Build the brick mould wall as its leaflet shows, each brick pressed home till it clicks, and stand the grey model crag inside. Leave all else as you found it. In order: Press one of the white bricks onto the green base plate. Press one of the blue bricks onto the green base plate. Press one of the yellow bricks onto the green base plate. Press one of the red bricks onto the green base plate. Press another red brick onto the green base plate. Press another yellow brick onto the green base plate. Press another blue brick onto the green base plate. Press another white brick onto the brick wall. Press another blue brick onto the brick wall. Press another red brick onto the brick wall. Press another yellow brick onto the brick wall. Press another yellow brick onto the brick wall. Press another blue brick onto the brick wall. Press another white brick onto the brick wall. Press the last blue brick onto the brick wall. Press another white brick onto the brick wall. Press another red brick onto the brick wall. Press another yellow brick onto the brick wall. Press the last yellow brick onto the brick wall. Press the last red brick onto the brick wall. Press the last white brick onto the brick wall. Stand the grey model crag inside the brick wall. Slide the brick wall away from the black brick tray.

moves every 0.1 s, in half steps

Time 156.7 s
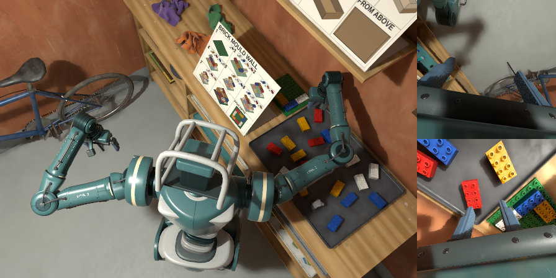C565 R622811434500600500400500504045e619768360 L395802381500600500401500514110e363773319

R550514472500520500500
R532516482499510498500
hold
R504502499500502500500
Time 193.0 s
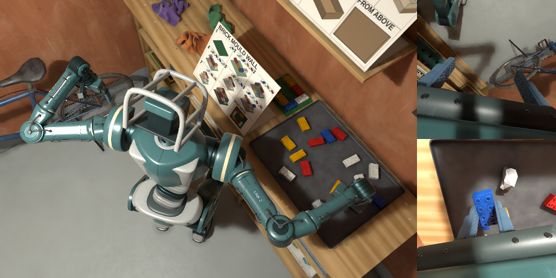C565 R627806325500600499428501569030e559759290 L380803442500600500405500530110e337773386

R494504613501506502500
R491504612501506502500
R491504612503504501500
R489504613502504499500
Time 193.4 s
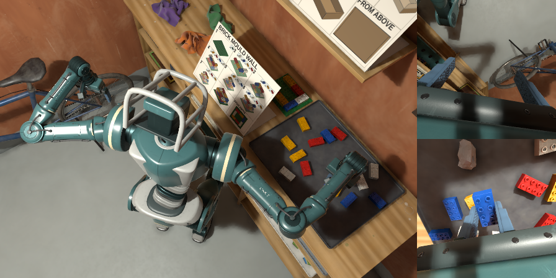C565 R625807346500600500430500572030e568758297 L380803442500600500405500530110e337773386

R487504609500506500500e555508542
R486504610501506502500
R485504608501504502500
R482504607500504500500
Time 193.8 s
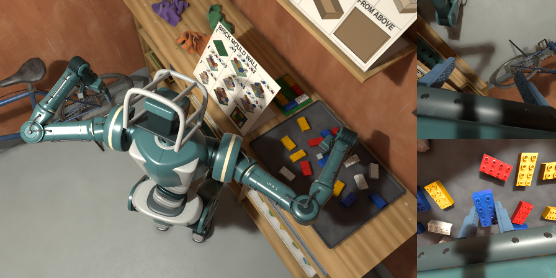C565 R622807372500600499433500574030e580760307 L380802442500600500405500530110e337773386

R481504610500506500500
R479504609502506499500
R477506610502504499500
R474504609501504502500
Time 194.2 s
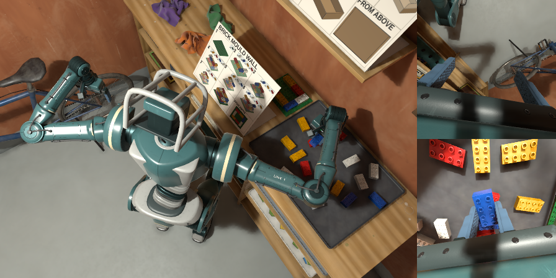C565 R617808395500600500436500577030e592765322 L380803442500600500405500530110e337773386

R474504609501506502500
R473504607500506500500
R470506606
R469504607502504499500e520548611
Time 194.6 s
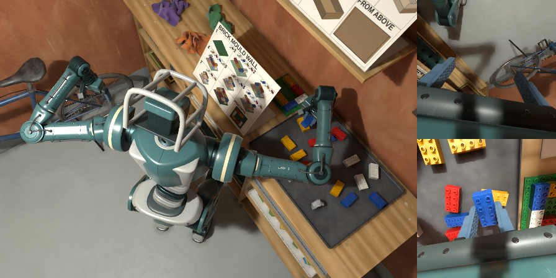C565 R611809418499600500439500579030e600777344 L380803442500600500405500530110e337773386

R467504608502506499500e510534609
R466504606500506500500
R464504603500504500500e494512599
R462506604502504499500e488496597
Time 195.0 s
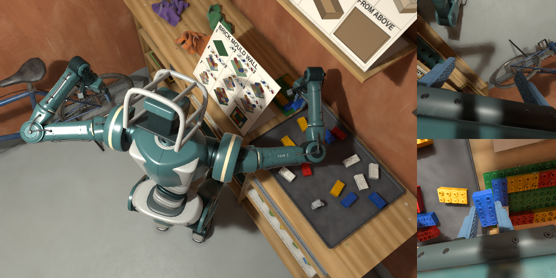C565 R603810440499600499442500582030e601782368 L380802442500600500405500530110e337773386

R461504605502506499500e482490594
R459504601500506500500e477482592
R457504602502506499500e470482596
R460504598502504499500
